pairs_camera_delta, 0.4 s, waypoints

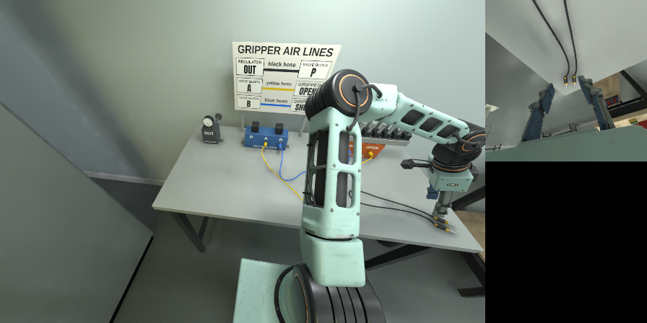R 650 141 545, 43 73 54, 41 -69 60, 60. Base. Camera 607, 0 -67 -74

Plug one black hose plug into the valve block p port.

position x=+54 y=+40 z=-3 rotation rx=-0.2 ry=+7.4 rz=+7.4 | base forward=+0 left=+0 turn_left=+0.0
